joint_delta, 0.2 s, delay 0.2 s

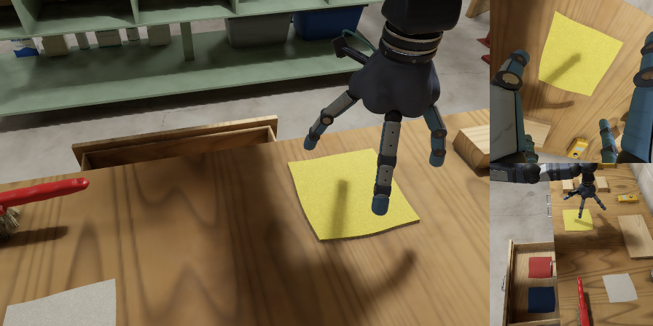R joints 23 74 32 0 -106 -66, 553 -237 1004, 0 0 -100, 72 69 0, 150, tips 0 -86 147, 115 0 129, 0 86 147, -114 0 129. Torso joints 669. Base. Camera 755 -596 1355, -58 40 -71, 57 82 -1

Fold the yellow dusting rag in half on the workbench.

R501443577497479839500t500500500i500500500r500500500 B500500500
